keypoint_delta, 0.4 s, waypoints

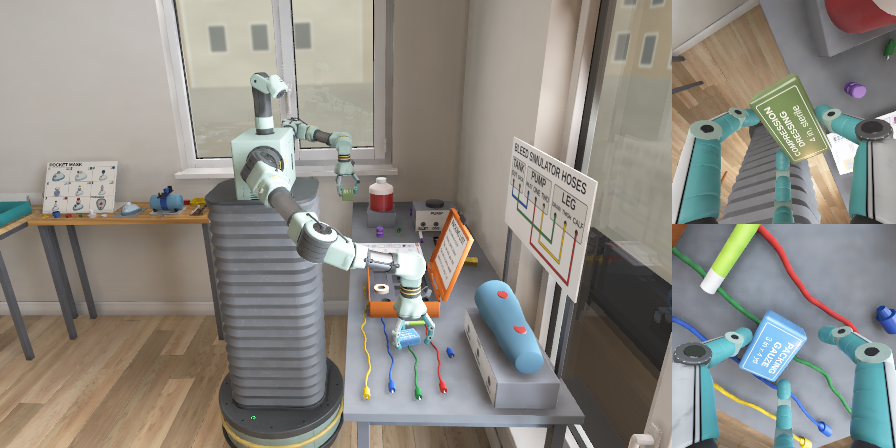R 193 802 1138, 0 100 0, 27 0 -96, 84, tips 0 -48 147, 45 26 147, -44 25 147. L 23 622 2079, 0 100 0, 100 0 4, 66, tips 0 47 147, 32 -20 146, -32 -21 146. Base. Camera 828, -1 35 93, 100 3 0

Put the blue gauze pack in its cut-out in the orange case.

R500500500503500489497500511t500503500i492495501m506497501 L500500500485499499515499500t500489499i500506499m502508499 B500500500
